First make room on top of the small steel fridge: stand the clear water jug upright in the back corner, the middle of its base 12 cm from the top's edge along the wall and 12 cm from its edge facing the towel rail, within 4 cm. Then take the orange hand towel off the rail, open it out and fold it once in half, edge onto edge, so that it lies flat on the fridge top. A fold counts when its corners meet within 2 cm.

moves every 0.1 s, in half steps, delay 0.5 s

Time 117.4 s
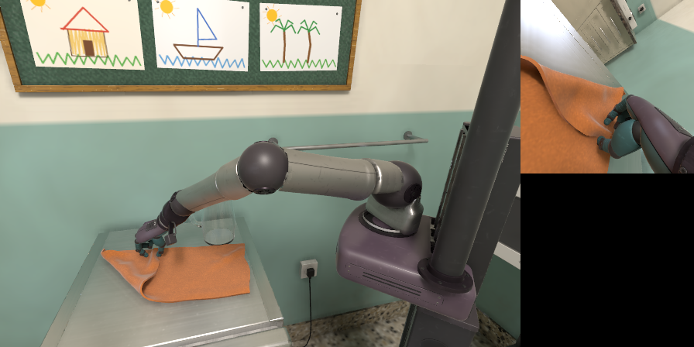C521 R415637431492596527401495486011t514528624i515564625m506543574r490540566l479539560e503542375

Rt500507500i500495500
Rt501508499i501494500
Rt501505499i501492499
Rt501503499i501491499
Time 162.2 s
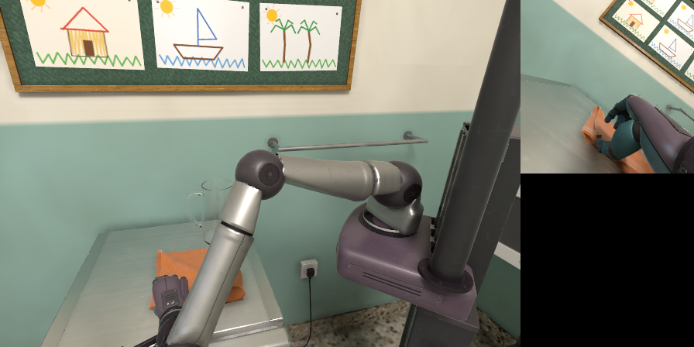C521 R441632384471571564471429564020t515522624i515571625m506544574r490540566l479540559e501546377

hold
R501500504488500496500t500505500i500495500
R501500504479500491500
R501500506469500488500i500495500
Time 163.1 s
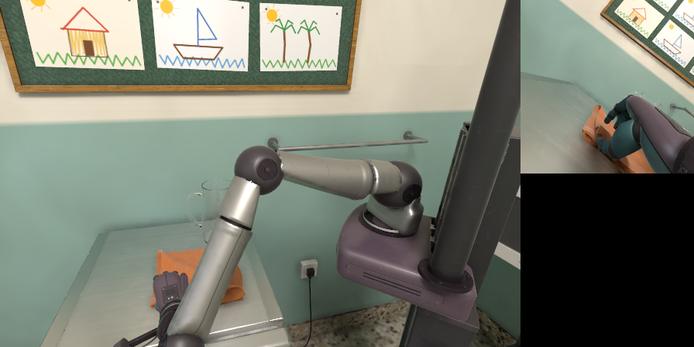C521 R440633386473576560469435569014t515526624i515567626m506544574r490540566l479540559e501543382

R505500493t500504500i501494500
R507500495t500505500i501494500
R507500495t500505500i501494499
Rt500505500i501493499
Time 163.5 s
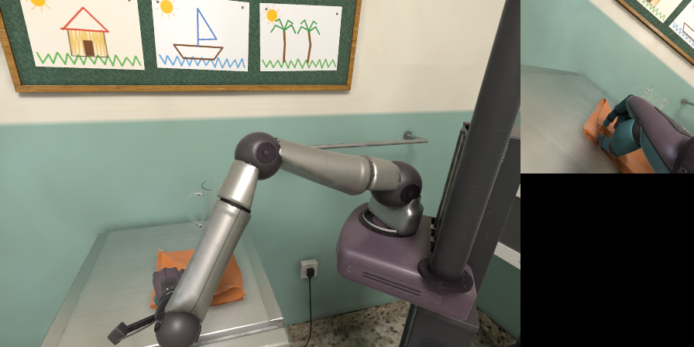C521 R440634386478584550466445576007t515531624i515561626m506544575r490540566l479540559e501540386

R505500497t500505500i501493498
Rt500505500
Rt500506500
R502496500t500507499
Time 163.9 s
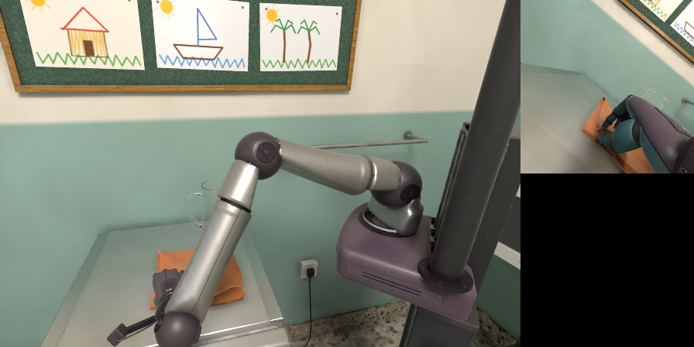C521 R441634385478584550465446576000t515535625i516556626m506544575r490540566l479540559e501540385

Rt500507499
Rt500507499
hold
hold
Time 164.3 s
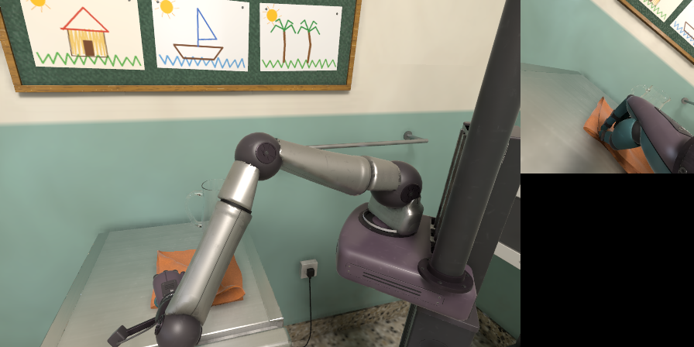C521 R441634384478584550465446576000t515539625i517550625m506544575r490540566l479540559e501540385

Rt501509497i501494498m500500499
R504494501t502514495i502488496m500500497r500500497l500500498
R504486501t503519493i503484494
R504472501t503518493i503483493m500500497r500500497l501500497
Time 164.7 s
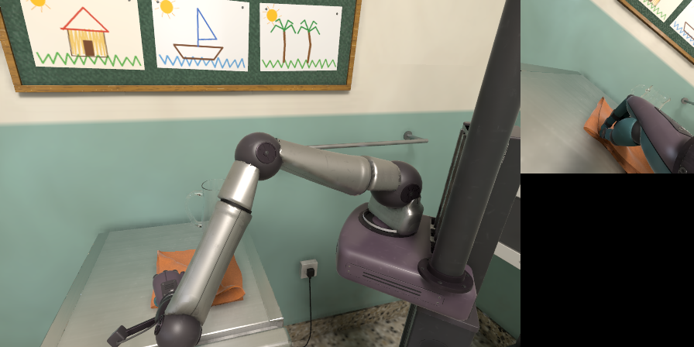C521 R441634384478584550465446576000t514541626i517552626m506544575r490540566l479540559e501540385

R502456500m500500497r500500497
R502450500t503517494m500500497r500500497l501501498
R502454500m500500497r500500497l500500498
R504468501m500500497r500500497l500500498
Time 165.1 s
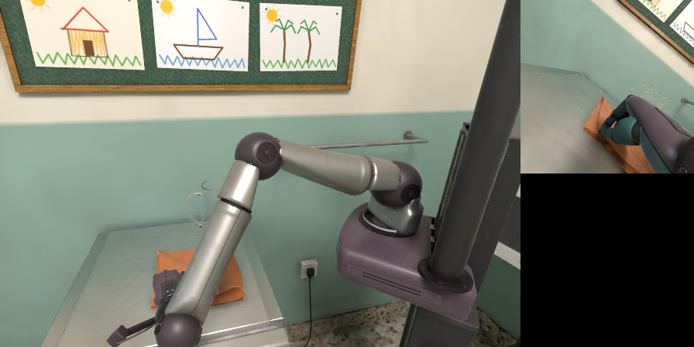C521 R441633384478584550465446576000t514543625i519552626m506544572r490540564l478540558e501539385

Rm500500497l500500498
Rt505499500i500500501m500500497r500501498l500501498
R502496502m500500501r500501501l500500501
Rm500499504r500500504l500499504
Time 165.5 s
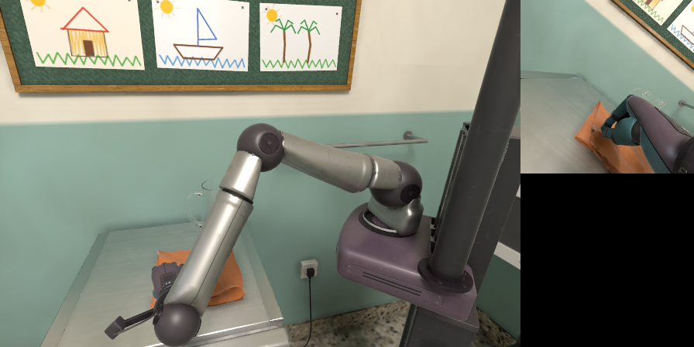C521 R441627384478584550465446576000t510544625i517550625m506544569r490540561l479540555e502534386

Rt504505498i501496498r500500503l500499503
Rt503505498i500497499m500500503r500500503l501500502
Rt503504499i500499500m500500502r500500502l501500501
Rt503502499i500502500m500500503r500500503l500500502
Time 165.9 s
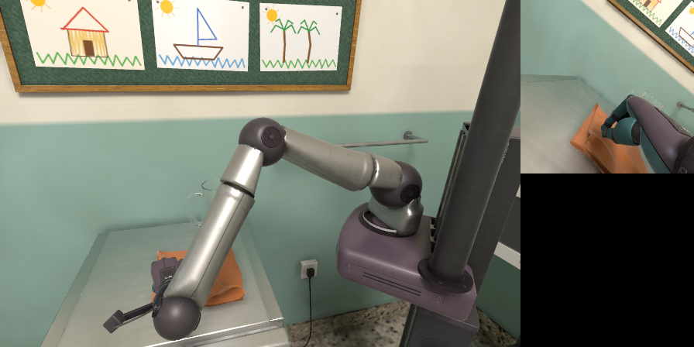C521 R441625384478584550465446576000t511542625i517552626m506544566r490541559l479540553e503533387

Rt503504499i500501500
Rt503506498i501496498m500500501r500500501
Ri501495499m500500499r500500499l501500499
R505508509t503500499i500501500l501500500
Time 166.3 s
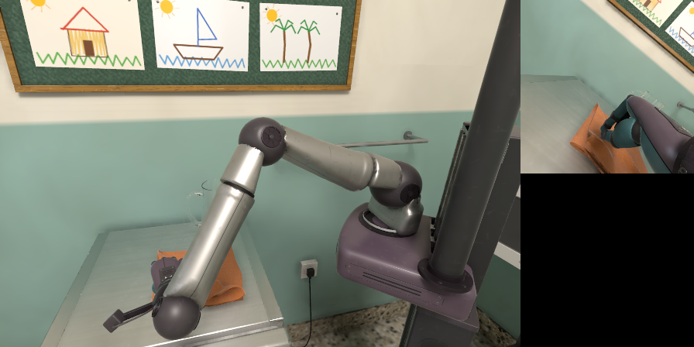C521 R441625384478584550465446576000t512540625i517550625m506543571r490541563l479540557e503533387

R506518517t502488500i498512501m500500501r500500501
R505526523t502481500i498519501m500500502l500500502
R501528522i498518500
R499526518i499511499r500500501
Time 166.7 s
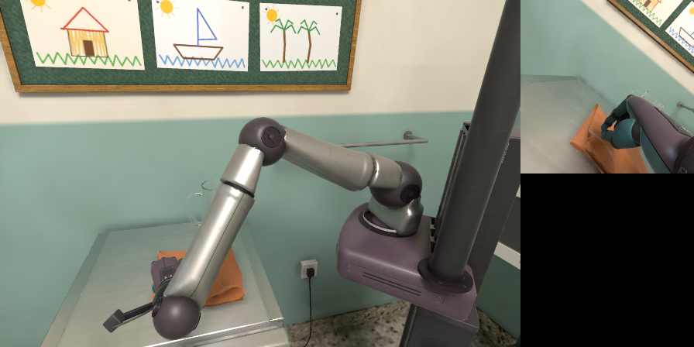C521 R441625384478584550465446576000t512542624i517552625m506543573r490541565l478539558e503533387

R500524514
R501518506
R502514498
R503512490
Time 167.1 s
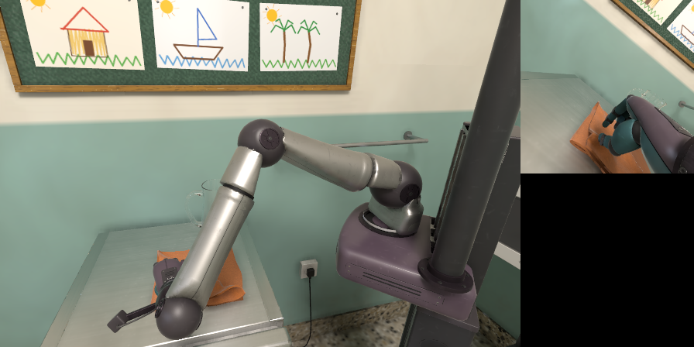C521 R442628387478584550465446576014t514526624i516567627m506543574r490541565l479539559e502534388

R504508486
R507504483
R507500481t501499501
R507498477
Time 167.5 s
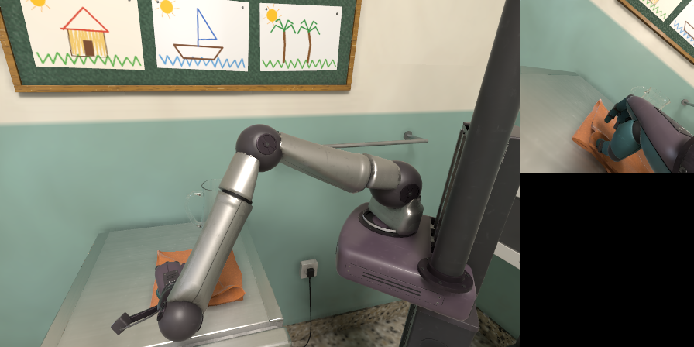C521 R441632389478584550465446576020t514522624i515571626m506543574r490540566l479539560e501537388

R508498473502500502500
R509494467509500505500
R510492459521500511500
R511492453528500514500
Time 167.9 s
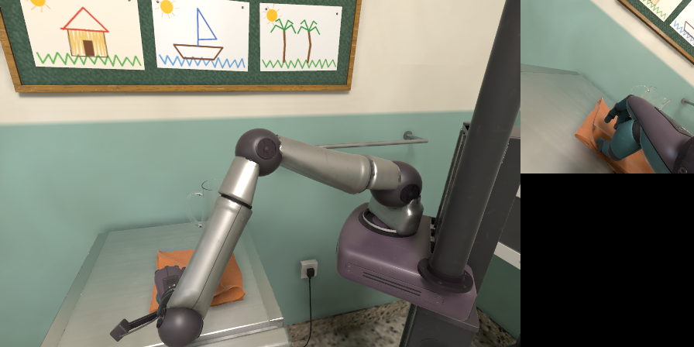C521 R442633386478584550465446576018t515524624i515571626m506543574r490540566l479539560e501538386

R511492451530500514500t501498500
R509494465523500511500t500499500
hold
hold
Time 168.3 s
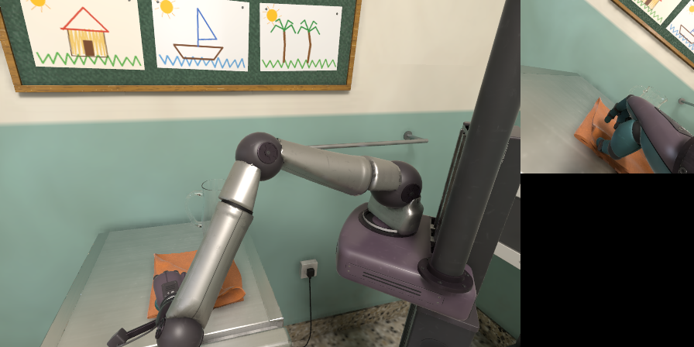C521 R442632381476581554467441574018t515524625i515571626m506543574r490540566l479539560e501541381

hold
hold
R499504492494500497500
R496510485491500495500
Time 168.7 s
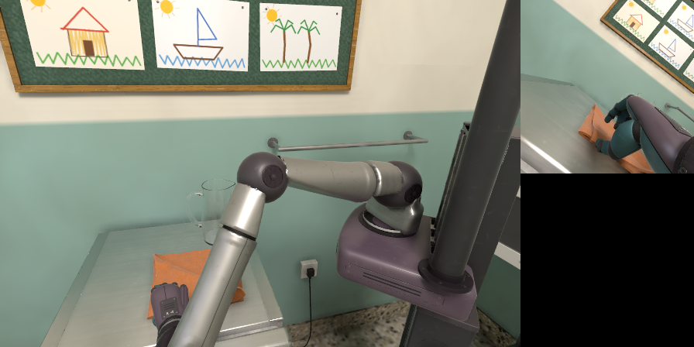C521 R443631375471571564471430565020t516522625i515571626m506543574r490540566l479539560e503547372

R494514487487500494500
R494516497489500494500
R495510507490500497500
R496506514
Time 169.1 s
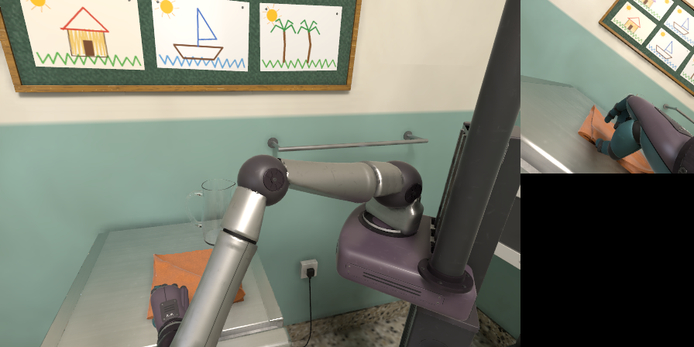C521 R443631375471571564471430565020t515522625i515571626m506543574r490540566l479539560e503548372

R498500516
R498498516
R498494514
R501490510
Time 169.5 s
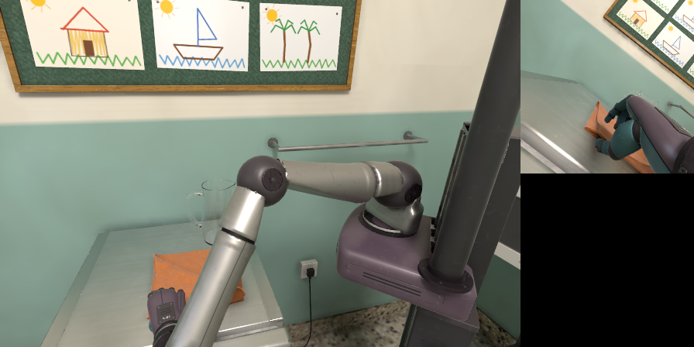C521 R442634373474576559469435569020t515522625i515571626m506543574r490540566l479539560e502548373

R501486506504500503500
R503486505508500503500
R503488507511500506500
R503492510513500506500
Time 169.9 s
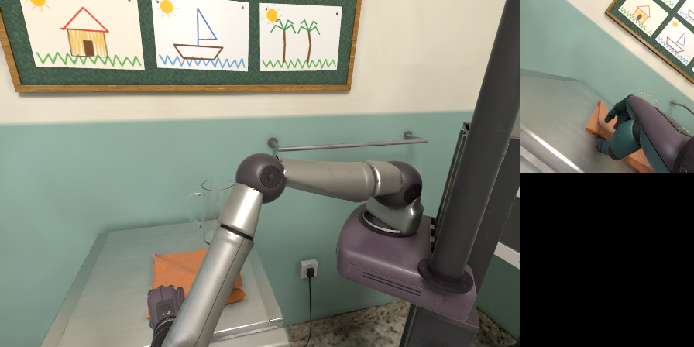C521 R441634376474577558469436570020t515522625i515571626m506543574r490540566l479539560e502547375

R502494516511500506500
R501498518
R502498514
hold
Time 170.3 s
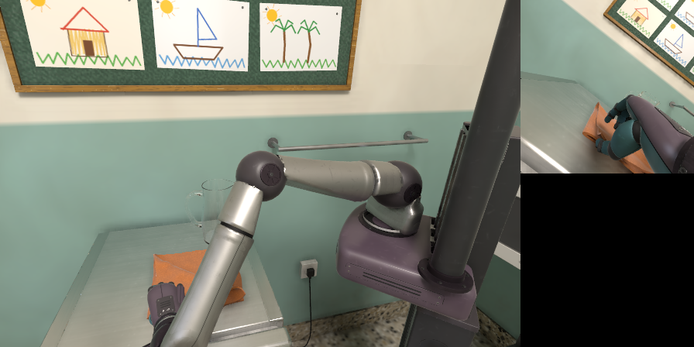C521 R441632377473575561469433568020t515522625i515571626m506543574r490540566l479539560e502547375

R501498504
hold
hold
hold
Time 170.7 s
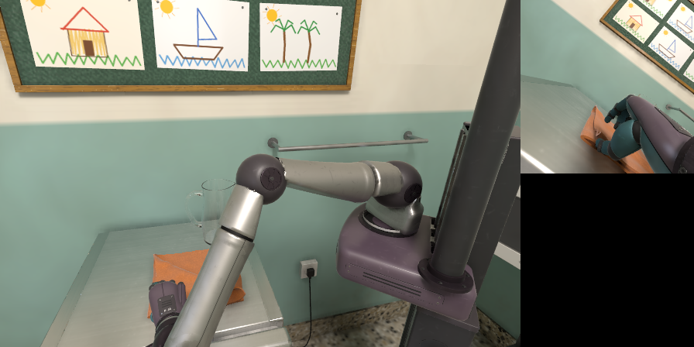C521 R441632379471571564471429565020t515522625i515571626m506543574r490540566l479539560e502548374

R506498501498500500500t500506500i500494500
R508500503496500497500
R508500503494500497500t500506500i500494500
R507502505494500497500t499506500i500494500
R506502503494500497500t500504499i500496499
Rt500508498i501491498m500500498r500500498l500500498
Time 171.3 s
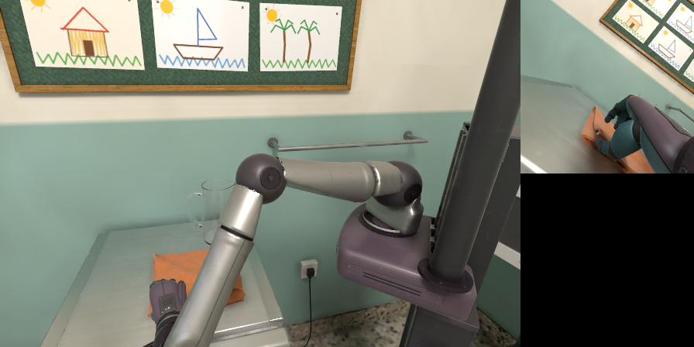C521 R441632380471571564471429565019t515523625i515570626m506543574r490540566l479539560e502548375

R504500501496500499500t500502500i500499500m500500501r499500500l500499500
R504502499m500500501
Ri500502501r500500501l500500501
Rt500505499i501494499m500500499r500500499l500501499
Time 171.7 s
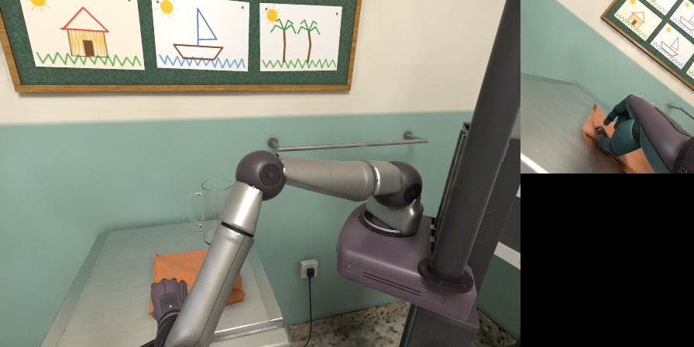C521 R442633380472573562470432567007t515531625i515562626m506543574r490540566l479539560e502546376

Rm500500497r500500497l501500497
Rt500504499i500495499l501500497
Ri500499500m500500497r500500497l501500498
Ri500501500l500501499
